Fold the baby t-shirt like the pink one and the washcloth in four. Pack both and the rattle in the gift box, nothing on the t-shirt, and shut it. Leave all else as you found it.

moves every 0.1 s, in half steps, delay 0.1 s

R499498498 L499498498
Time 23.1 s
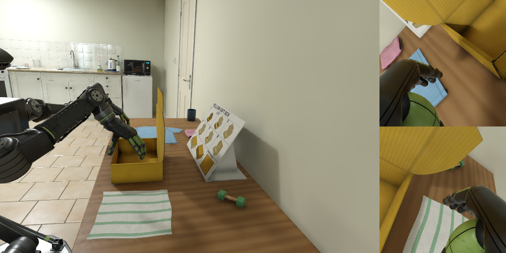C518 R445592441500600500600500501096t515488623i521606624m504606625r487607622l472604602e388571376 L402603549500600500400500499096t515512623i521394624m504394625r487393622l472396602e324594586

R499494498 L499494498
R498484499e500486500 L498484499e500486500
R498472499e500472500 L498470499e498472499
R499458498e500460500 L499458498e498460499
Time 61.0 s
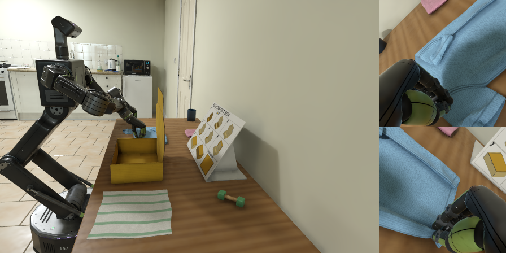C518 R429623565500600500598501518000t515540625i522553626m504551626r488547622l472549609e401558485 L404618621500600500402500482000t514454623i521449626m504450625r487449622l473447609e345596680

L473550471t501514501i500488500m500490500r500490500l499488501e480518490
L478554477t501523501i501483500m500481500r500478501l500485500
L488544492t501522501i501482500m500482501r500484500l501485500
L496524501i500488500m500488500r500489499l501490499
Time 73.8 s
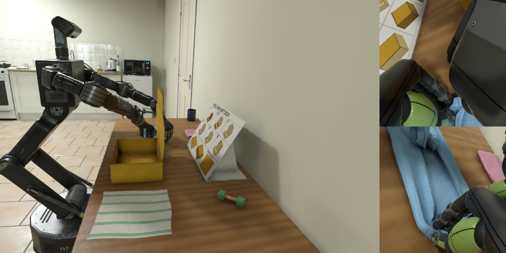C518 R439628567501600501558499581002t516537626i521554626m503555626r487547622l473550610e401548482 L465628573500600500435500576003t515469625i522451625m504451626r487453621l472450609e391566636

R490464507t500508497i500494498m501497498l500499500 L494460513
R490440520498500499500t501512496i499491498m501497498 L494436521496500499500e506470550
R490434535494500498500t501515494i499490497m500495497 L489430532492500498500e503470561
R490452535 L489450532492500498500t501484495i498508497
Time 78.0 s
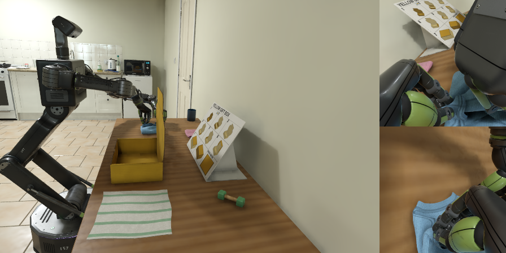C518 R423620635507595470558521579000t516543624i521549625m503553626r487547622l473549610e411550554 L450621641511588454437541565001t515465625i522450626m504448626r487453621l472451609e358578689

R496438491500502500500t499483500i501520502m501511499r499520501l499522500e504510485 L495438494t500510499i499483501m500484500r499479502l499477501
R504422466504510499500t499481501i500514501m500514500r500515500l500516500e515490463 L489422488505490504500t500512499i500482500m500488499r500485500l501481500
R512422437509518498500t499485500i500512499m500512499r501509499 L481424478512478510500t500511500i500484500m500489499l502491499
R519442412513524498500t500493500i499504499m500506500r501507499l501505499 L475444470518470511500t500505500i500493499m500495499r501494499l501497499
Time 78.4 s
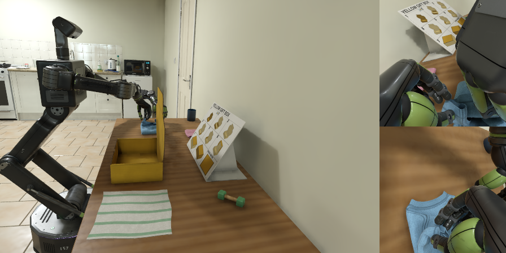C518 R423610632506595471561520577020t515530624i522566626m504564625r487564622l471568610e412551549 L449610640511589456434540564021t515472624i521437626m504435626r487436623l471431611e357573694

R523468398513528500500t500498500 L470470466519466514500
R526484397513530500500 L469482464517464513500
R527488401515530500500 L469484464517464513500e503482503
R527488401515532498500 L471482464519462514500
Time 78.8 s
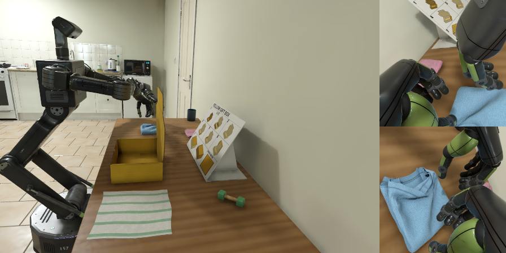C518 R428602612503598479575512565032t515523624i521570625m504570625r488570621l472572609e416550528 L443603634511595471418525551032t515477624i521430625m504430625r488430622l472428610e354562701

R526484395515534498500 L471480463519460514500
R525484391515534500500e477498393 L472480461521458514500
R525484391515532500500e469494393 L470480460521458514500
R523486400513528500500e465496406 L473480463519462514500
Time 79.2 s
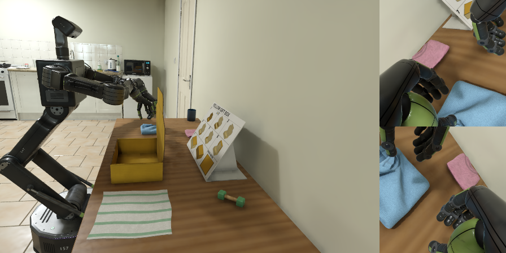C518 R434599591500600491589504546031t515524625i521570625m504570625r488571621l472572609e412550505 L436599627507599487404510528032t515477624i521430625m504430625r488430622l472428610e359561698

R518486416511524499500e465496421 L479484471518470511500
R512488445507516498500 L486490483512480508500
R505492476502508499500 L492494493
hold
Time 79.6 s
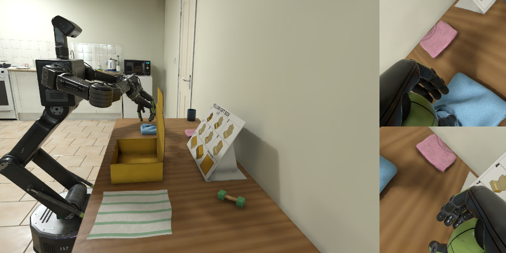C518 R438596573500600500595500530031t515524625i521570625m504570625r488571621l472572609e405549489 L432596621501600500400501506032t515477624i521430625m504430625r488430622l472428610e369559690

hold
hold
hold
B499499500
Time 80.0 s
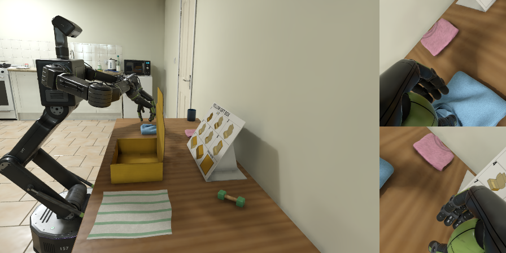C518 R438596573500600500596500529031t515524625i521570625m504570625r488571621l472572609e405549488 L432596622500600500400500505032t515477624i521430625m504430625r488430622l472428610e370559690

B496492501
B490480502
B483466503
B477456503
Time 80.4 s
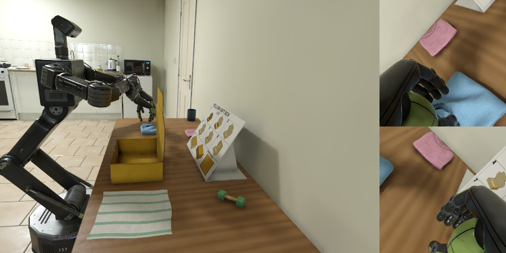C518 R438596570500600499596501529031t515524625i521570625m504570625r488571621l472572609e404549485 L431597619500600500400500505032t515477624i521430625m504430625r488430622l472428610e368559686

B474449504
L497496495500500500500 B473448504
L501500504 B474450504
B478456503
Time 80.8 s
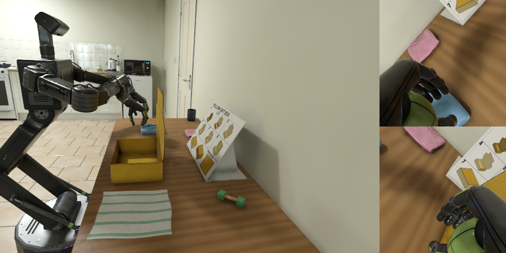C518 R431596547500600500595500530031t515524625i521570625m504570625r488571621l472572609e399549463 L423596596500600500400500504032t515477624i521430625m504430625r488430622l472428610e361559664

B483466503
B489478502
hold
B499495500
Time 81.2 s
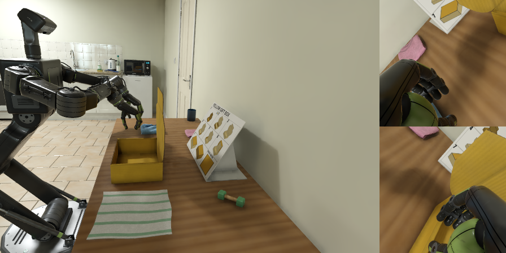C518 R426596532500600500595500531031t515524625i521570625m504570625r488571621l472572609e395549448 L419596580500600501400500503032t515477624i521430625m504430625r488430622l472428610e355559648

B500492500
B500484500
B500476499
B499469499
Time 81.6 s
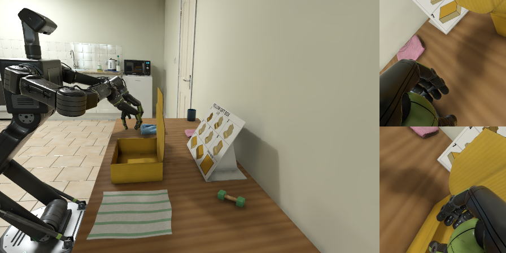C518 R427596530500600499595500531031t515524625i521570625m504570625r488571621l472572609e396549444 L419597579500600499400500503032t515477624i521430625m504430625r488430622l472428610e356559644

B498463499
B498458500
B499453500
B499449499
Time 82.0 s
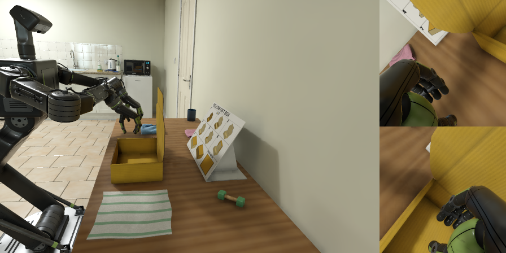C518 R430596514500600499595500531031t515524625i521570625m504570625r488571621l472572609e398549429 L422596562500600500400500503032t515477624i521430625m504430625r488430622l472428610e359559629

B498444499
B498440499
B498438499
B498435498
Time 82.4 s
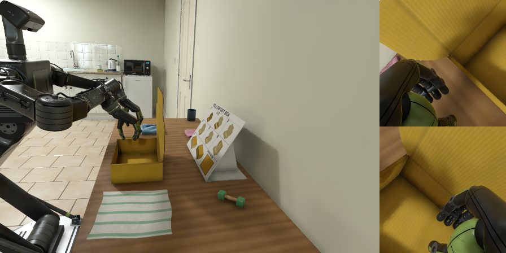C518 R434596490500600499595500531031t515524625i521570625m504570625r488571621l472572609e402549405 L426596539500600500400500504032t515477624i521430625m504430625r488430622l472428610e363559606

B498433499
B498432499
B498432499
B498432499
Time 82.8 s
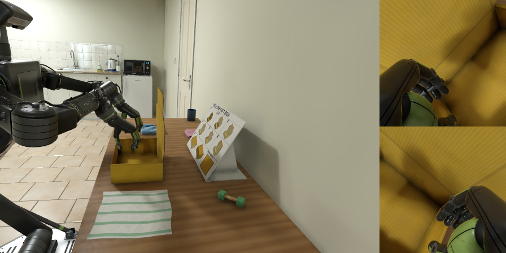C518 R439596462500600500595500530031t515524625i521570625m504570625r488571621l472572609e407549377 L431596510500600500400500504032t515477624i521430625m504430625r488430622l472428610e369559578

B498433499
B498435499
B498437499
B498440499
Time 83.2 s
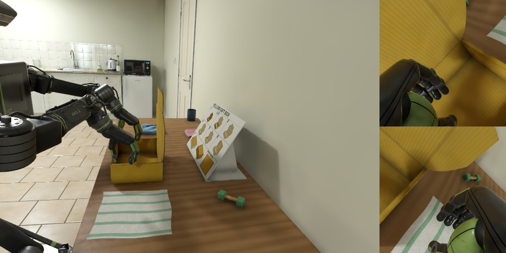C518 R444596433500600500595500530031t515524625i521570625m504570625r488571621l472572609e412549348 L437596481500600500400500504032t515477624i521430625m504430625r488430622l472428610e374559549

R498498501 B498444499
B498448499
B498452499
B499457499
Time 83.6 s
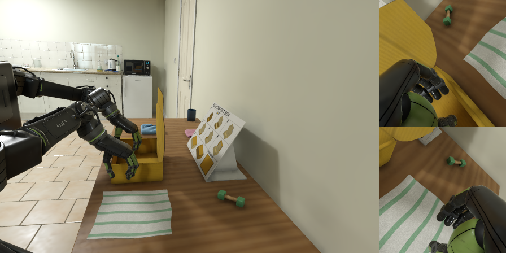C518 R448596408500600500595500530031t515524625i521570625m504570625r488571621l472572609e415549324 L441596457500600500400500505032t515477624i521430625m504430625r488430622l472428610e378559525

B499463499
B499470500
B499476500
B499482500
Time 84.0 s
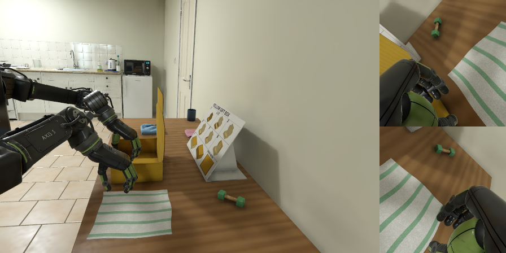C518 R451596392500600500596500530031t515524625i521570625m504570625r488571621l472572609e418549308 L444596440500600500400500505032t515477624i521430625m504430625r488430622l472428610e381559509

B500489499
hold
hold
hold
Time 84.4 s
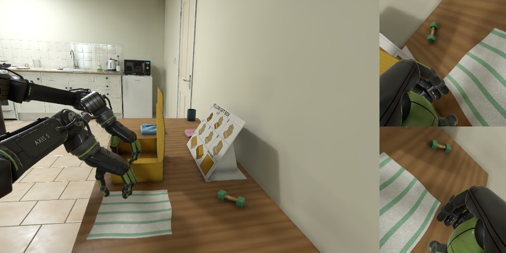C518 R451596386500600500596500529031t515524625i521570625m504570625r488571621l472572609e419549302 L444596435500600500400500505032t515477624i521430625m504430625r488430622l472428610e382559504

hold
hold
hold
R516530503t500492500i500508500m500507500r500507500l500507500 L514530502t500507500i500493500m500492500r500492500l500492500
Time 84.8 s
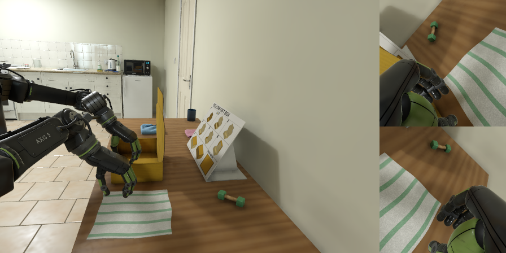C518 R451596387500600500596500529031t515524625i521570625m504570625r488571621l472572609e419549303 L444596436500600500400500505032t515477624i521430625m504430625r488430622l472428610e382559504

R534562506500498500500 L530564505500498500500
R540588505l500507500 L538584505
R539596503 L539588503500498500500
R527600501m500501500e496542515 L527592501i500499500
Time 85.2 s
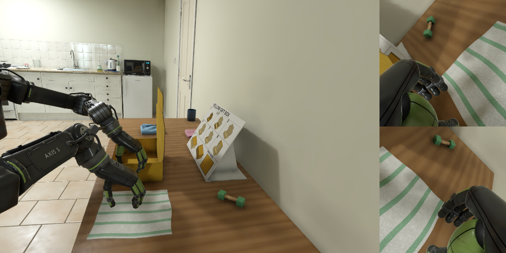C518 R457607388500600499595501530045t515517625i521577626m504577625r488577621l472579609e418555304 L450608436500600500400500504045t515483624i521423625m504423625r488422622l472420610e382565501

R514594502e496538515 L513590500
R504572501 L502572501
R498546499 L498548499
R496520499 L500522500
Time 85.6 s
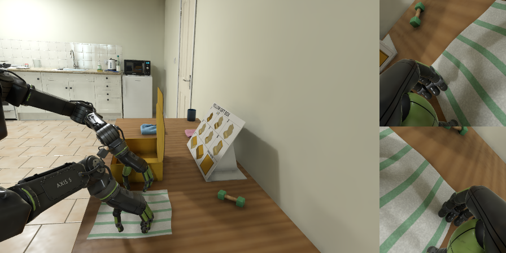C518 R462627388499600499595501530047t515516624i521578625m504578625r488578621l472580609e417563307 L454626436499600500400499504047t515484624i521422625m504422625r488422622l472420610e381573497

R494508498500498500500
Ri501500500
Rt501500500
Rt501505500i501495500m500495500r500495500l500494500 L498502501t500495500i500505500m500504500r500505500l500503500
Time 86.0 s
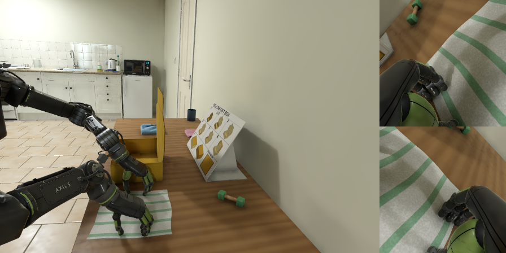C518 R462629388500600500595500531047t514516624i521578625m504578625r488578621l472580609e417564307 L454629436500600500400500504047t515484624i521423625m504422625r488422622l472420610e381574497

R498508499i500495500
R498506499i500495500 L498504501m500504500r500505500
Ri500495500m500495500r500495500l501494500 Lt500495500i500505500m500504500r500506500l501503500e502496501
Rt500505500i500495500m500495500r500495500l501494500 Li500505500m500504500r500506500l501503500
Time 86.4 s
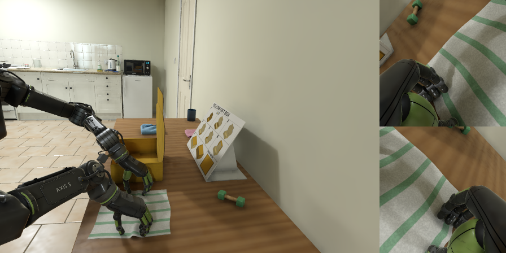C518 R462629388500600500595500531040t515518624i521573625m504573625r488573621l472575609e417564308 L454629436500600500400500504040t514481624i521427625m504426625r488427622l472423610e381574497

Ri500495500 Lt501495500i500505500m500504500r500506500l500503500
Rt501500500i500495500m500495500r500495500l500495500 L498504501t501495500i500505500m500504500r500506500l500503500
Rt501499500i500495500m500495500r500495500l500495500 Lt501495500i500505500m500504500r500506500l500503500
Ri500495500 Lt500495500i500505500m500504501r500506500l500504500
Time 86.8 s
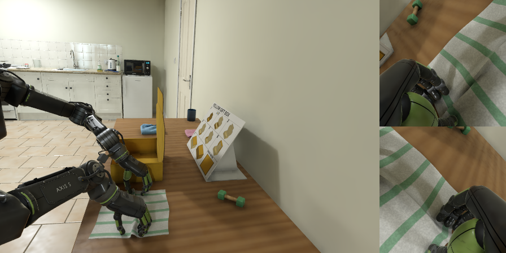C518 R462629388500600500595500531034t514519624i521568625m504567625r488567621l473568609e417564308 L454629436500600500400500504031t515477625i521432625m504431625r488435622l472427610e381573497

Ri500494500m500495500r500495500l500495500 Lt500495500i500505500m500504501r500506500l500504500
Ri500494500m500495500r500495500l500495500 Lt500494500i500506500m500505500r500506500l500505500
Ri500494500m500495500r500495500l500495500 Lt500494500i500506500m500506500r500506500l500505500
Ri500494500m500495500r500495500l500495500 Lt500494500i500506500m500506500r500506500l500506499
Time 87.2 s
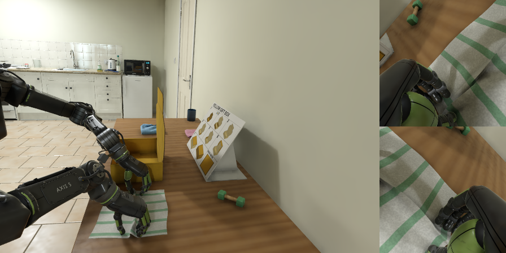C518 R462629388501600500595499531029t514518624i521563626m504561625r488561622l473562609e417564308 L455629436500600500400500504020t515472625i521437626m504437625r488442622l472432610e381573497

Ri500494500m500495500r500495500l500495500 Lt500494500i500506500m500505500r500506500l500506499
Ri500493499m500495500r500495500l500495500 Lt500494500i500507500m500506500r500506499l500506500
Ri500493499m500495500r500495500l500495500 Lt500494500i500507500m500506500r500506499
Ri499493499m500495500r500495500l500495500 Lt500494500i500508499m500506500r500505500l500505500
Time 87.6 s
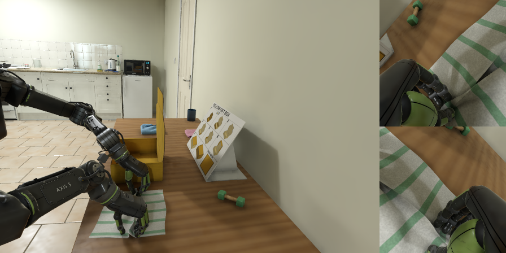C518 R462629388501600500595499531023t515518624i522556626m504555625r488555622l472556609e417564308 L455629436501600500400501504007t515465625i521443626m504444626r488449622l472439609e381573497

Rm500495500r500495500l500495500 Lt500494499i500509498m500506499l500506500
Ri500495499m500495500r500495500l500496500 Lt500493500m500506500l500506500
Ri500495499m500495500r500496500 Lt500492499m500506499l500505500
Lt500493498i499505498m500501499l501506500
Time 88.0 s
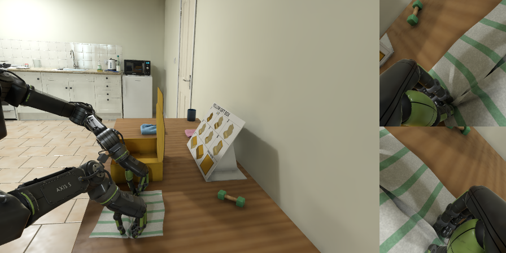C518 R462629388500600500595500531015t515519624i521550625m504549625r488549622l472550609e417564308 L455629436500600500400500504000t515462626i522448626m504450626r488453622l472445609e381573497

Rt500508500i500501500m500501500 Lt501487496i498508497m500503498
Rt501513499i500499500m500500499 Lt501484494i498511496m501504497
Rt501517498i499497499m500499499 Lm501505498
Rt501517497i499494498m500496499
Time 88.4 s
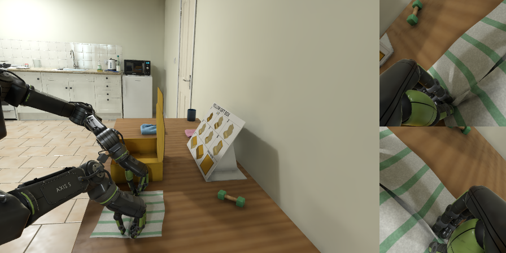C518 R462629388500600500595500531008t515525624i521549625m504547624r488547622l472549609e417564308 L454629436500600500400500504000t515461625i521448626m504449626r488453622l473450609e381573497

Ri499494498
Rt501509498i500495498
Ri500494498
Rt501510498
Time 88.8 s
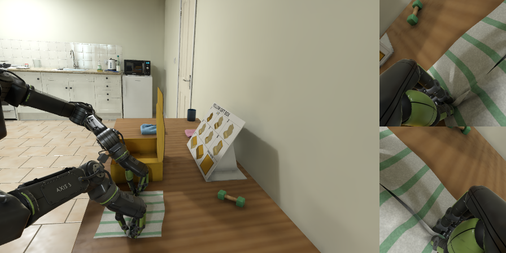C518 R462629388500600500595500531000t515532624i521546624m504545624r488547622l472549609e417564308 L455629436500600500400500504000t515461625i521449626m504450626r488453622l473451609e381573497

R485488496 L485490500
R466460494 L466462496
R452434494t500510497 L452434492
R444424492 L446424493
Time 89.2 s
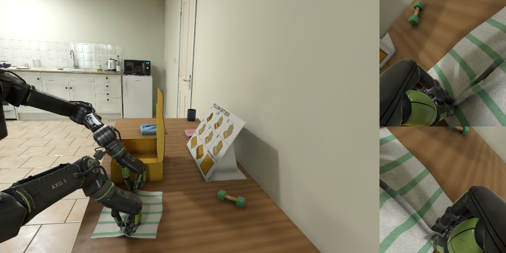C518 R458624388500600500595500531000t516533624i522547625m504545624r488547622l472549609e417563306 L450624436500600500400500503000t515461625i521449626m504450626r488453622l473451609e380573498

R455442491e499474483 L457440496
R478472496 L478470498
hold
hold
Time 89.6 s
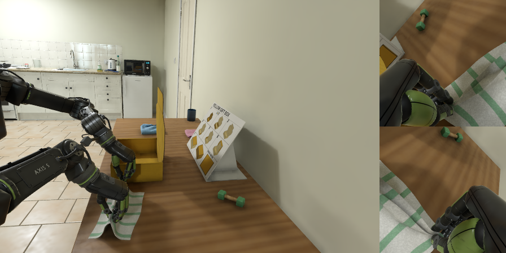C518 R450614386500600500595500531000t516533624i522547625m504545624r488547622l472549609e416559302 L443614435500600500400500503000t515461625i521449626m504450626r488453622l473451609e379569502

hold
hold
hold
R496496501
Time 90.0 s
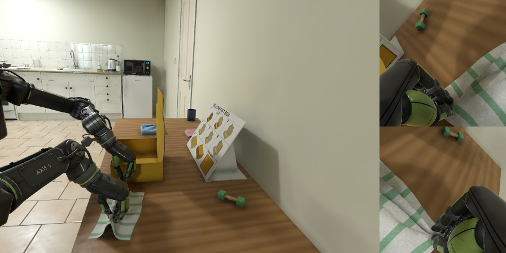C518 R450615386500600500595500531000t516533624i522547625m504545624r488547622l472549609e416559302 L443614435500600500400500504000t515461625i521449626m504450626r488453622l473451609e379569502

L498498501
hold
hold
hold
R477476500 L476474497e500486508
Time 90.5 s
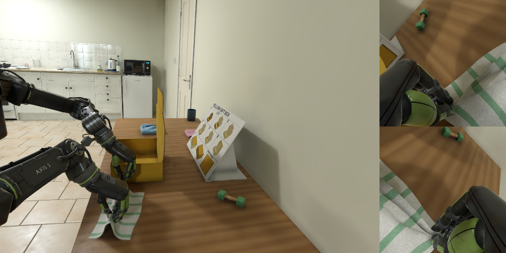C518 R450614386500600500595500531000t516533624i522547625m504545624r488547622l472549609e416559302 L443614435500600500400500503000t515461625i521449626m504450626r488453622l473451609e379569502

R455454497 L454450495
R447436495501500498500 L446434493501500496500
R456436495502500494500 L456440495500500494500
R496470499503500484500 L494474498502500486500
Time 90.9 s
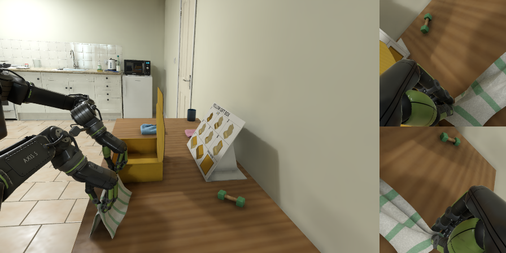C518 R442604386501600500595499531000t516533624i522547625m504545624r488547622l472549609e416556300 L435604434502600500400502503000t515461625i521449626m504450626r488453622l473451609e378566504

R536510504502500478500 L534514504504500478500
R555536505502500478500e498520506 L555536505505500476500
R554540507502500478500e498520506 L557538506502500478500e496520493
R548538506504500480500 L552538507502500480500
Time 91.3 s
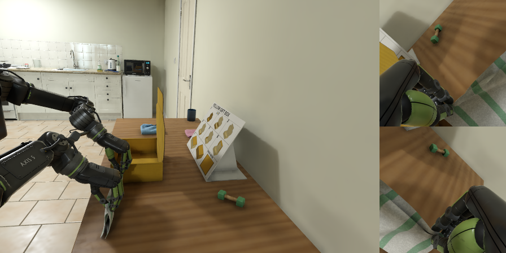C518 R450607387516599502594484531000t516533624i522547625m504545624r488547622l472549609e415557300 L443607435516599503401516503000t515461625i521449626m504450626r488453622l473451609e377568504

R546534507503500482500 L548536508501500482500
R544536505503500484500 L546540507503500484500
R546536505503500482500 L546538507503500482500
R548538506503500482500 L546538507503500482500
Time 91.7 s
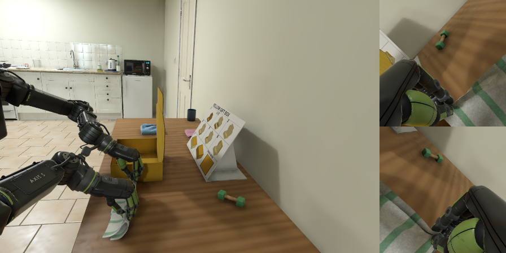C518 R461615388528596504591472530000t516534624i522547625m504545625r488547622l472549609e415562302 L454616436528596504404528504000t515461625i521449626m504450626r488453622l473451609e377572502

R546538507503500484500e501524519 L544538507501500484500
R543536508503500484500e502522521 L542536506501500484500
R537530509502500486500 L536530504502500486500
R521518506 L522516502
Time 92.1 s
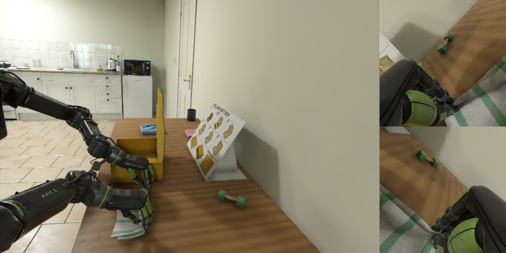C518 R471623390539592505587461530000t516534624i522547625m504545625r488547622l472549609e415568306 L464624438539592506408539504000t515461625i521449626m504450626r488453622l473451609e376578498

R506504502501500496500 L506504500499500496500
hold
hold
hold
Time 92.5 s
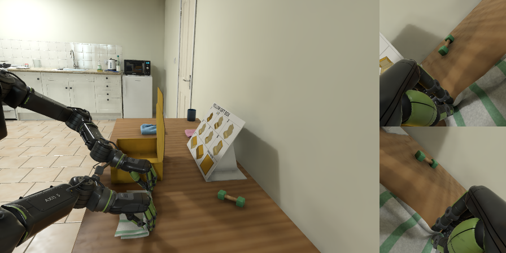C518 R473625390542591506586459530000t516534624i522547625m504545625r488547622l472549609e414570307 L466625438542591506409542504000t515461625i521449626m504450626r488453622l473451609e376580497

hold
R500498500 L499500502
R500498500
R500498500
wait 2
R496496499 L498494501i499509497m500504498r500499500
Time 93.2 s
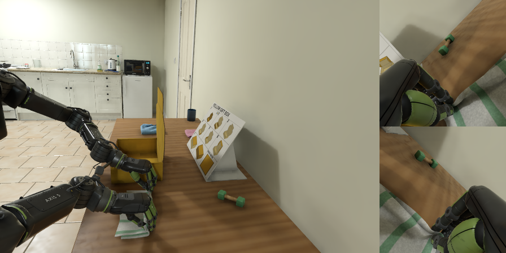C518 R474625390542591506586459530000t516534624i522547625m504545625r488547622l472549609e414570307 L466625438542591506409542504000t515461625i521449626m504450626r488453622l473451609e376580497

R495490496t500503499i499502500m500506501r499507501l499506501 L496486499t501493497i500502499m500497499r499493501l498494501e507488504
R496462486499500502500t500493500i500516502m499521503r499516501l498518501 L496458484501506502500t501508499i500487501m500486500r499485501l497482501
R497434474499500504500t499486501i500524501m500523501r499525501l500522501 L498438470503514505500t500519499i500477500m500473502r499476501l499475500
R497434462500500508500t499484501i500522501m500522500r500519500l501518500 L497442466506528508500t501522499i499475499m500479500r500476500l501479499
